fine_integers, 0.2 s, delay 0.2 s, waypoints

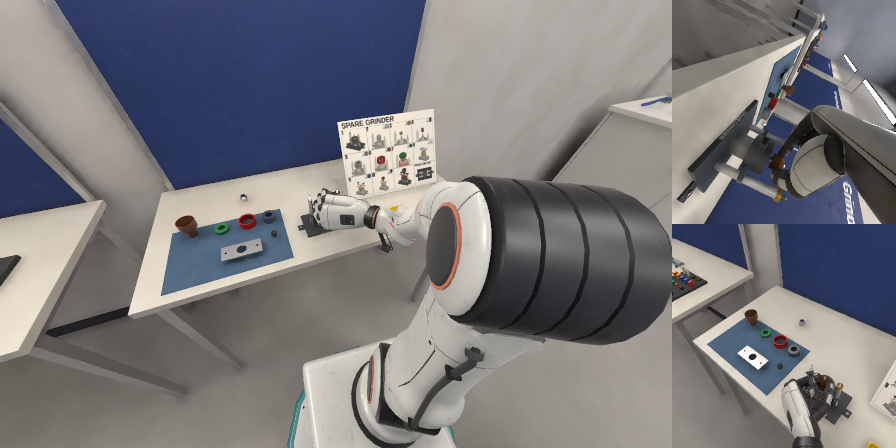R 587 29 111, 97 10 -21, -11 99 0, 10, tips 22 44 176, 23 87 177, 9 65 89, -14 61 79, -32 60 72. Camera 19 136 592, 68 -17 -72, -25 -97 0
58715,2884,11061,-928,17790,786,991,2166,4437,17591,2349,8666,17725,921,6451,8853,-1436,6098,7874,-3159,5987,7162

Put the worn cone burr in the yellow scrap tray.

58673,2946,12155,-861,17790,745,0,2344,6677,16895,2615,6565,16999,917,6464,8861,-1454,6133,7822,-3046,5978,7254
